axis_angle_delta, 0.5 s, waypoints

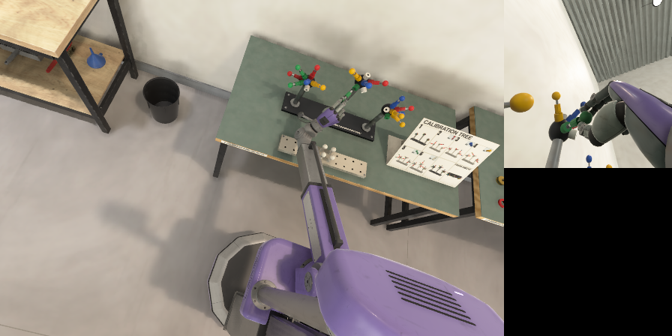R 805 74 1006, 86 -43 26, -34 -9 94, 16, tips 15 32 121, 25 62 123, 6 63 122, -8 28 64, -17 31 56. Base. Camera -45 424 1960, 38 -7 -92, 31 -93 20

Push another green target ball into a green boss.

position: 1.1 -0.5 0.3; rotation: 0.85 0.03 -0.53 0.7; gripper: 0.1; thumb: 0.2 2.2 -0.9; index: -0.3 -1.3 -0.4; middle: 0.0 -1.0 -0.5; ring: 0.0 0.0 -0.1; little: 0.0 0.0 0.1
base: 0.0 0.1 0.0
